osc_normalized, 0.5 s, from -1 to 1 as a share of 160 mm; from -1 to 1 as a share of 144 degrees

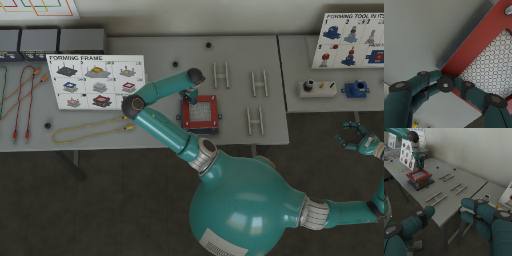R 399 -217 322, 23 86 -45, 97 -24 4, 40, tips 0 -29 146, 12 28 146, -12 28 146. L 316 436 103, -2 10 -99, -42 -90 -8, 17, tips 0 16 145, 12 -17 146, -12 -18 146. Base. Camera -351 137 1784, 31 12 -94, 47 -88 4

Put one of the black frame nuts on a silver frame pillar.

[0.000, 0.000, 0.000, 0.000, 0.000, 0.000, 0.36, 0.000, 0.000, 0.000, 0.000, 0.000, 0.000, 0.000, 0.000, 0.000, -0.021, 0.013, 0.003, -0.004, -0.002, -0.421, 0.97, 0.000, 0.000, 0.000, 0.000, 0.000, 0.000, 0.000, 0.000, 0.000, 0.000, 0.000, 0.000]
